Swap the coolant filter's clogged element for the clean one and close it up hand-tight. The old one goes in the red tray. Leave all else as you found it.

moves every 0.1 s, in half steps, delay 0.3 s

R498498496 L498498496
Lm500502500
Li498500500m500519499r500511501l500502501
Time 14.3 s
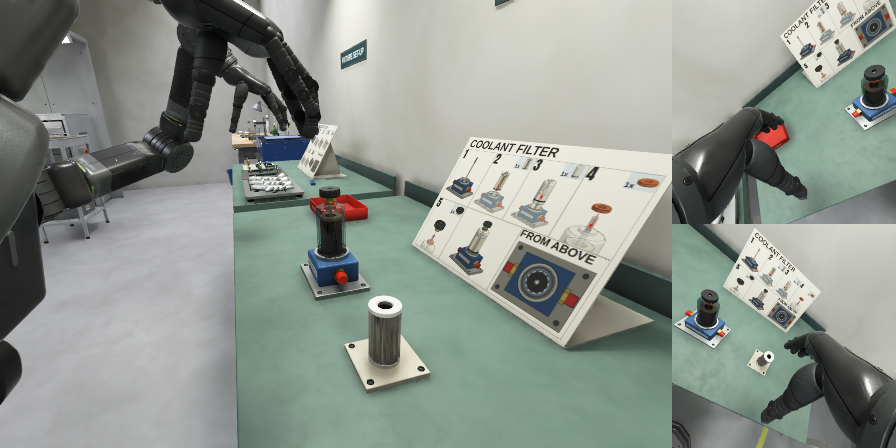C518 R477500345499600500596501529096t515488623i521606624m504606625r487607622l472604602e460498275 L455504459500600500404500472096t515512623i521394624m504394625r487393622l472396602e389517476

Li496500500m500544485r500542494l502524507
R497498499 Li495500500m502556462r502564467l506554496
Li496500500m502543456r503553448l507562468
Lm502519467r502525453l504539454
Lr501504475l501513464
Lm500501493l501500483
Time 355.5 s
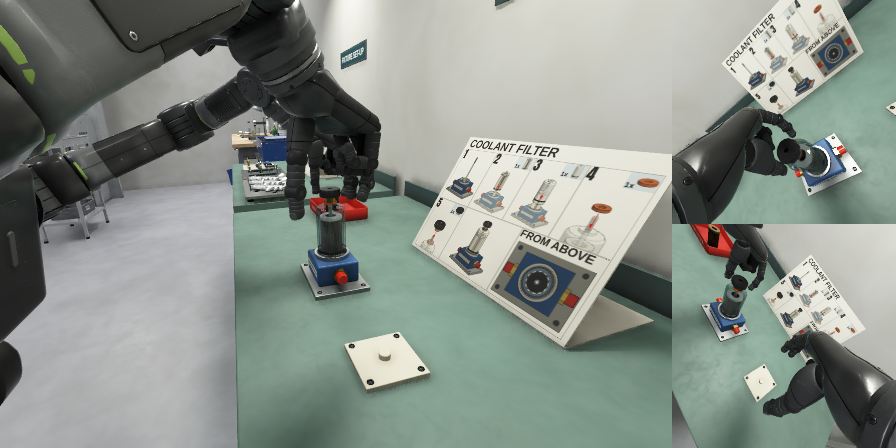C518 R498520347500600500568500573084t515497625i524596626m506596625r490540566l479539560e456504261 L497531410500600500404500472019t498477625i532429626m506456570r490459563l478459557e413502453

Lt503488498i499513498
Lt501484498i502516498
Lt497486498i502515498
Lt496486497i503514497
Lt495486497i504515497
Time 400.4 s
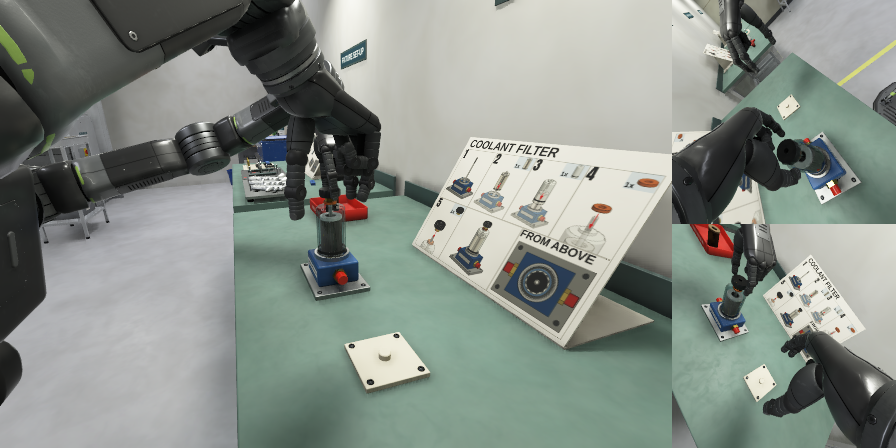C518 R498520346500600500568500573084t515497625i524596626m506596625r490540566l479539560e456504261 L497532409500600500479500598039t515491624i514418625m507455569r490458561l478460554e425514442

L496498500500480500500
L496498502499470498500e481504534
L497496504499464498500
L496496502500460500500
L497498499500460500500
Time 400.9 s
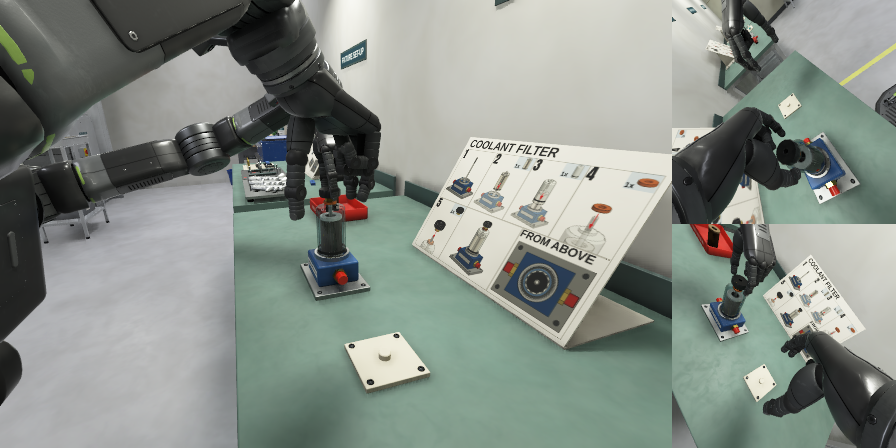C518 R498520346500600500568500573084t515497625i524596626m506596625r490540566l479539560e456504261 L496531408500600500473500596037t515489624i515418625m507457574r490459565l478461559e424515444

L497500499500460500500
L498500501499460498500
L498498501499460498500
L497498499500460500500
L498496501500460500500
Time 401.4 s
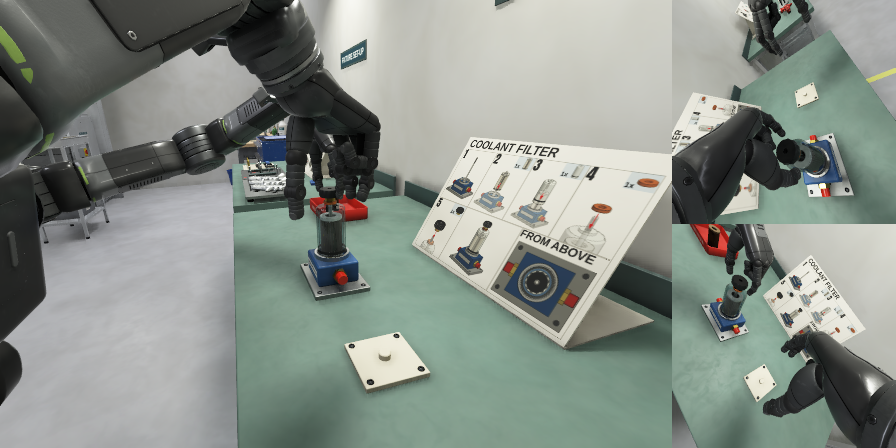C518 R498520347500600500568500573084t515497625i524596626m506596625r490540566l479539560e456504261 L497531409500600500443500582037t515489624i515418625m507457574r490459565l478461559e418515452

L498496501500460500500e486486512
L498496501499460498500
L497496499500460500500
L498498501500460500500
L498496501500460500500
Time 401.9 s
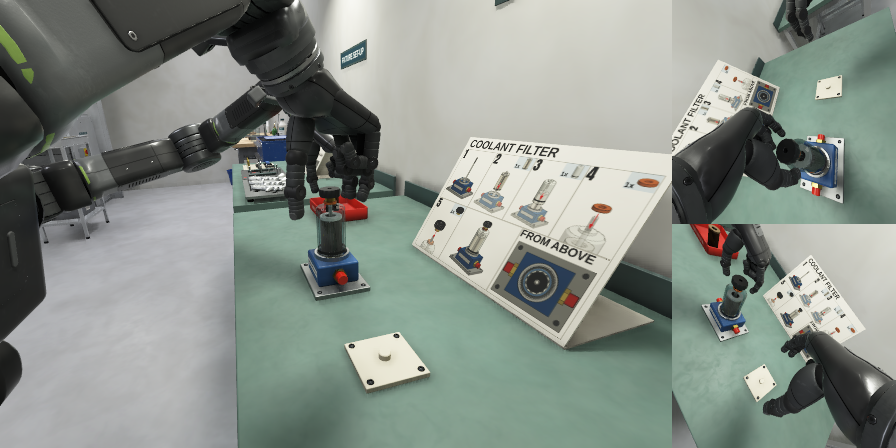C518 R498520347500600500568500573084t515497625i524596626m506596625r490540566l479539560e456504261 L497532409500600500418500558037t515489624i515418625m507457574r490459565l478461559e414514457

L498498501500462500500
L497498499500464500500
L497496499500476500500
L497496499
L497498499502498499500
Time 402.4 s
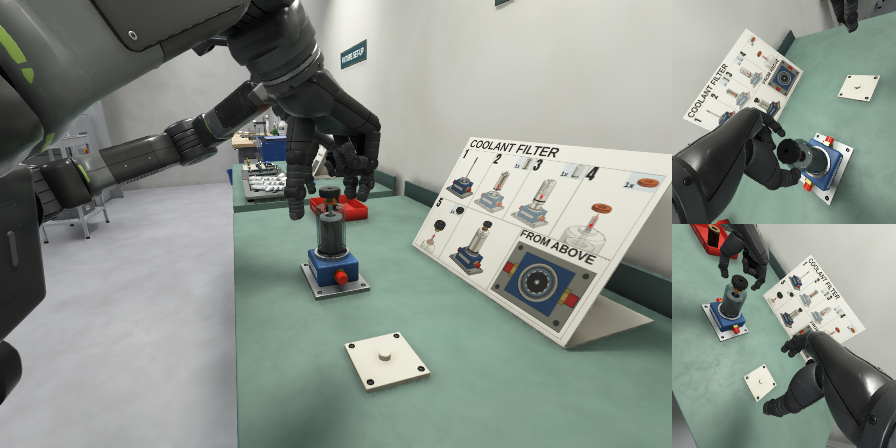C518 R498520347500600500568500573084t515497625i524596626m506596625r490540566l479539560e456504261 L497531410500600500404500527037t515489624i515418625m507457574r490459565l478461559e412511458

hold
hold
Lt500495500i500504500
L496498502t500494500i500505500
Li500505500
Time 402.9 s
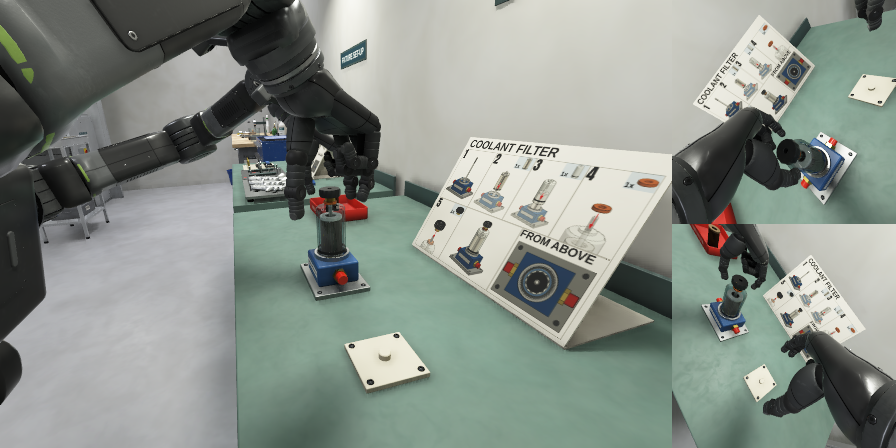C518 R498520347500600500568500573084t515497625i524596626m506596625r490540566l479539560e456504261 L497531409500600501401500516037t515489624i515418625m507457574r490459565l478461559e412510457

Lt500496500i500505500
Lt500497500i500504500
Lt500497500i500504500
Lt500497500i500504500
Lt500497500i500504500
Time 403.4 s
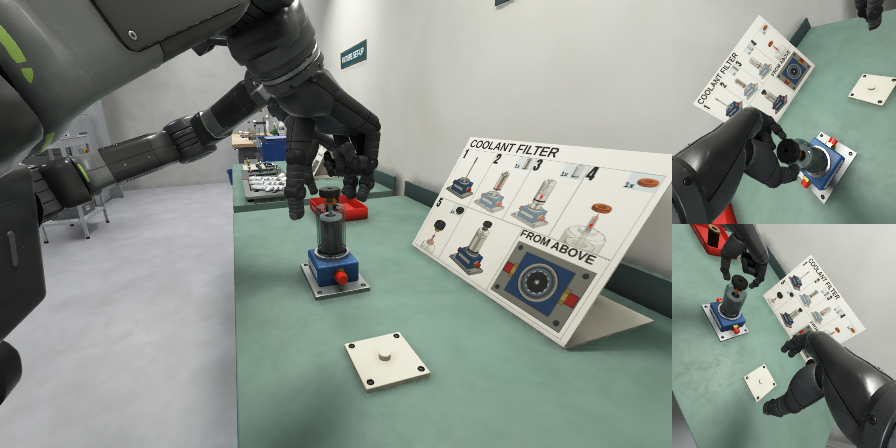C518 R498520347500600500568500573084t515497625i524596626m506596625r490540566l479539560e456504261 L497531410500600501401500516028t515483624i515424625m507457574r490459565l478461559e412510458

Lt500496500i500499500
Lt500498500i500503499
Lt501482496i502519495m500500498r500500499l501499499
Lt502468490i504533488m500500497r500500497l501499497
Lt504462486i506539484m500500497
Lm500500497r500500497
Lt505461485i507538484m500500497r500500497l500500498
Lm500500497l500500498
Lm500500497r500500497l500500498
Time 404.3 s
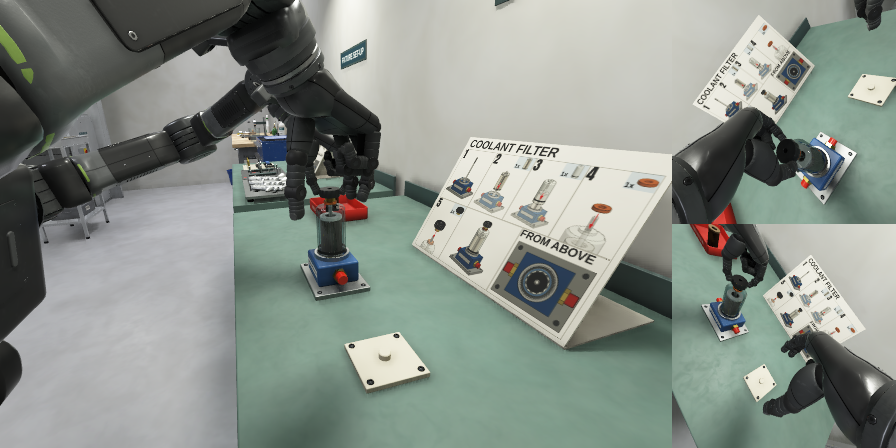C518 R498520346500600500568500573084t515497625i524596626m506596625r490540566l479539560e456504261 L497531409500600501401500516021t515478624i514429625m507457572r490459563l479460557e412510458

Lm500500497r500499497l500499498
hold
Lm500500497r500499497l500499498
L498498501500504500500
L497498499500508500500
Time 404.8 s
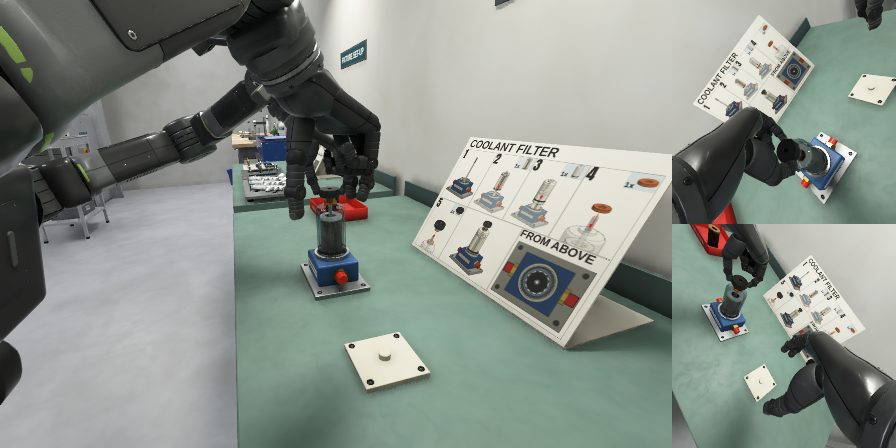C518 R498520347500600500568500573084t515497625i524596626m506596625r490540566l479539560e456504261 L497531410500600501401500516020t515478624i515429625m507456567r490459559l479460554e412510458

L497498499500510500500m500499498r500499499l500499499
L496498500500510500500
L497498499500510500500e498498501
L497498499500510500500
L497498499500510500500
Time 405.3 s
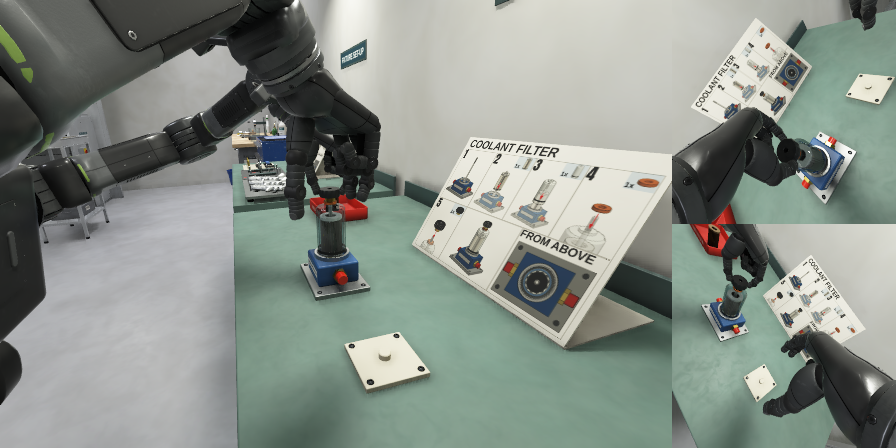C518 R498520347500600500568500573084t515497625i524596626m506596625r490540566l479539560e456504261 L497531410500600501402500520020t516478624i515429625m507456564r490458557l478459552e412510458

L497498499500510500500
L499498498498510501500t500462485r499499499
L498498496498512501500
L496498497500512500500
L496498497499512498500
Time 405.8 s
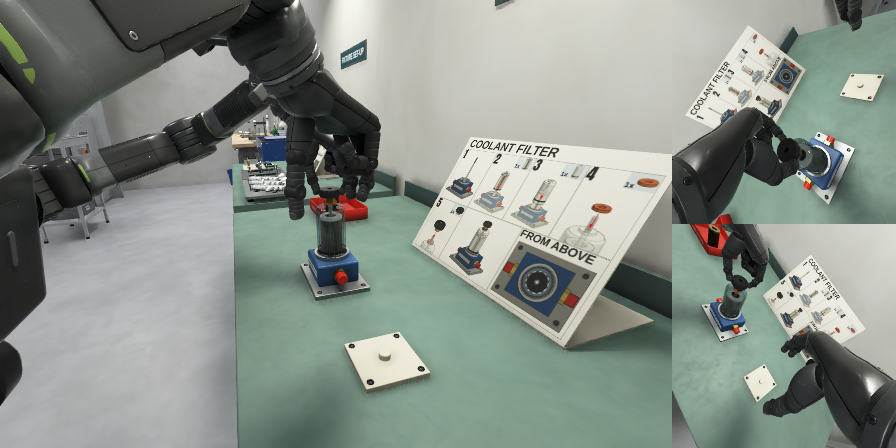C518 R498520347500600500568500573084t515497625i524596626m506596625r490540566l479539560e456504261 L497531410500600501404500528020t518478624i514429625m507455563r490458556l478458551e412510458

L496498497499510498500
L498498496500512500500t497463485i507539483
L497498495500510500500
L497498495500508500500
L498498496500506500500
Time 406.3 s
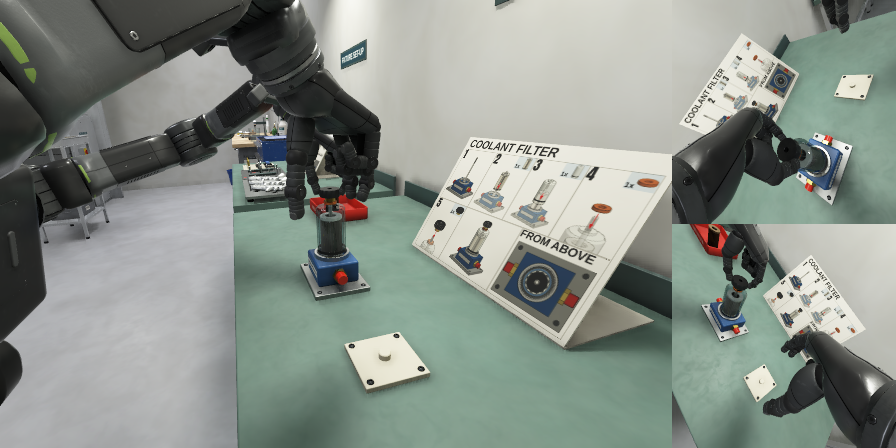C518 R498520347500600500568500573084t515497625i524596626m506596625r490540566l479539560e456504261 L497531410500600500407500536020t520477624i514429625m507455563r490457556l478458551e412511458

L498498496500506500500t495463485
L498498496500506500500
L498498496500506500500
L498498496500506500500t493463485
L498498496500506500500
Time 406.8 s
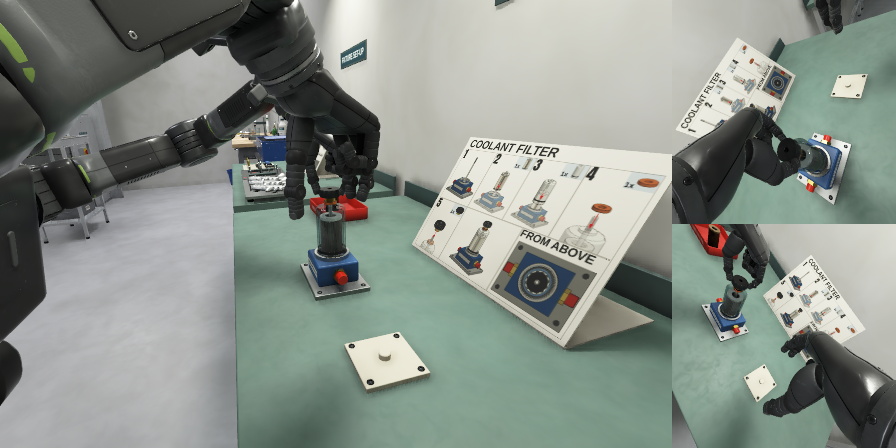C518 R497520347500600500568500573084t515497625i524596626m506596625r490540566l479539560e456504261 L497531410500600500408500540020t520477624i514429625m507455563r489457556l478458551e413512458

L498496496500506500500
L496496497500506500500
L496496497499508498500
L497496499t492463485i507540482
L497496499500506500500
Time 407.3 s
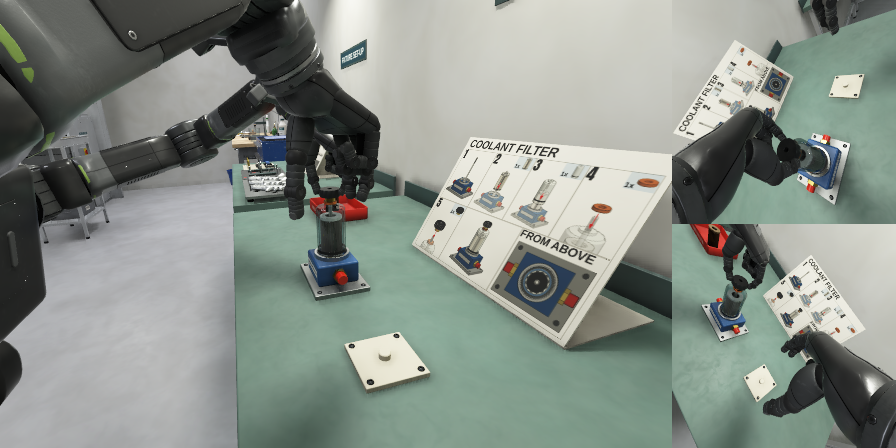C518 R498520347500600500568500573084t515497625i524596626m506596625r490540566l479539560e456504261 L497531410500600500409500542020t520477624i514429625m507455563r489457556l478458551e413512458

L497496499500506500500
L497496499500506500500
L497496499500506500500t491463485
L499496498500506500500
L499498498500508500500
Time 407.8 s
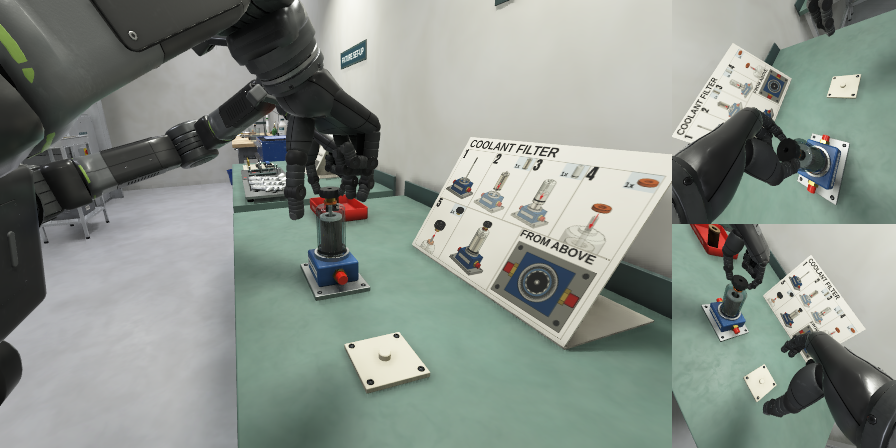C518 R498520347500600500568500573084t515497625i524596626m506596625r490540566l479539560e456504261 L497531410500600500411500545020t520477624i514429625m507455563r490457556l478458551e413513458

L497498499500510500500
L497498499500512500500t490462485
L497498499500512500500
L498496501500512500500
L498496501500514500500
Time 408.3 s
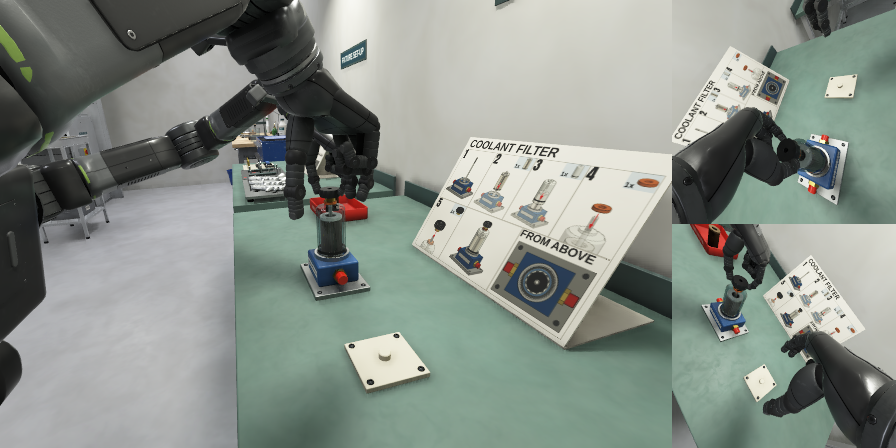C518 R497520347500600500568500573084t515497625i524596626m506596625r490540566l479539560e456504261 L497531409500600500413500548020t519477624i514429625m507455563r489457556l478458551e413513458

L498496501500514500500
L497496499500512500500t490462484i507541482
hold
L497498499500508500500
hold
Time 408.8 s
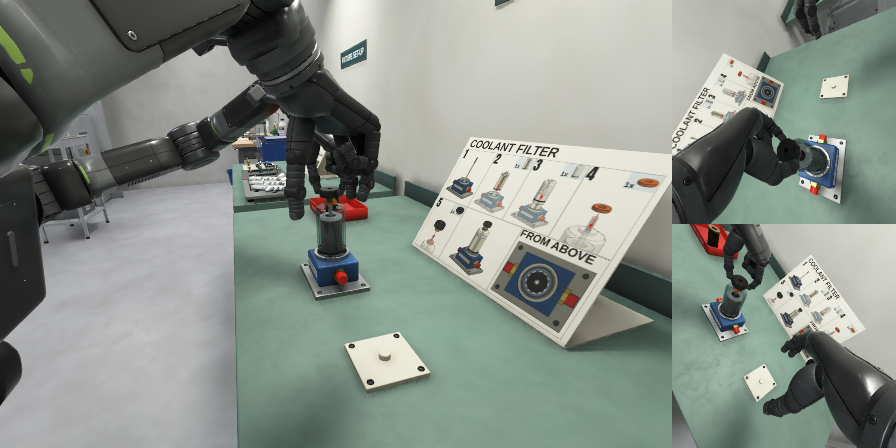C518 R498520347500600500568500573084t515497625i524596626m506596625r490540566l479539560e456504261 L497531409500600500417500555020t519477624i514429625m507455563r489457556l478458551e414514457

L499498498500508500500
hold
L499498498500508500500
hold
L499498498500508500500
